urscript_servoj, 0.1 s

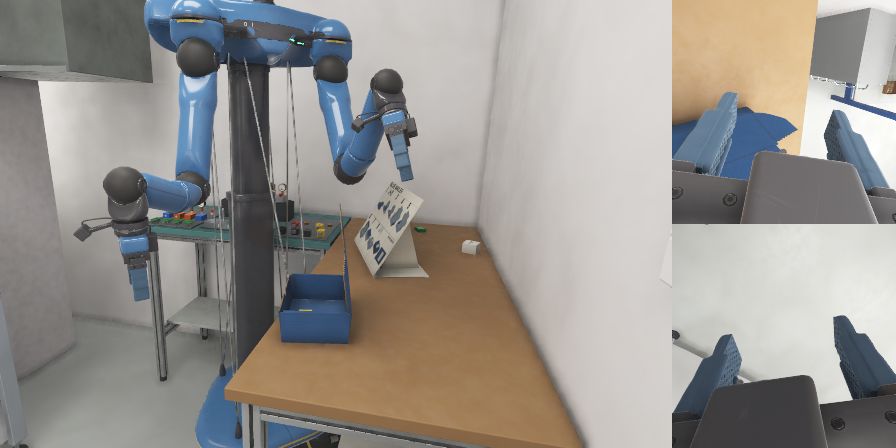R joints 35 10 98 0 -111 -125, 407 -447 142, -4 3 -100, 100 0 -4, 80. L joints -12 30 113 0 -111 57, 619 100 401, 52 -11 -85, 58 -68 44, 76. Torso joints 842. Base. Camera 1324 -518 507, -82 51 -25, 52 85 3
servoj([0.6162, 0.1722, 1.7040, 0.0012, -1.9289, -2.1877]) # right
rq_move(37) # right
servoj([-0.2122, 0.5193, 1.9726, -0.0027, -1.9362, 0.9930]) # left
rq_move(50) # left
set_torso([0.842])
set_base([0.000, 0.000, 0.0000])

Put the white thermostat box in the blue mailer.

servoj([0.6166, 0.1715, 1.7055, 0.0009, -1.9293, -2.1882]) # right
servoj([-0.1195, 0.5182, 1.9792, -0.0088, -1.9413, 0.8885]) # left
set_base([0.000, 0.000, -0.0002])
